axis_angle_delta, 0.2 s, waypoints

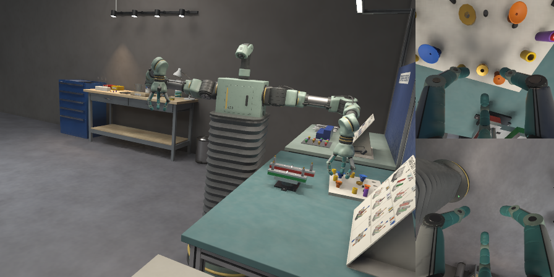R 283 -420 270, 0 0 -100, 1 -100 0, 63, tips 0 -39 147, 34 20 147, -34 20 147. L 299 584 73, 0 0 -100, 69 73 0, 63, tips 0 40 147, 34 -20 147, -34 -20 147. Base. Camera 1818 453 513, -92 -33 -23, -36 93 7

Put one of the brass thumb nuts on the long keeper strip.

right position: 0.0 0.0 0.0; rotation: 0.92 -0.38 -0.01 0.1; gripper: 6.2; thumb: 0.0 -0.1 0.0; index: 0.0 0.0 0.0; middle: 0.0 0.0 0.0
left position: -0.5 0.2 -1.2; gripper: 5.4; thumb: 0.0 -0.5 0.0; index: -0.4 0.2 0.0; middle: 0.4 0.3 0.0
base: 0.0 0.0 0.0
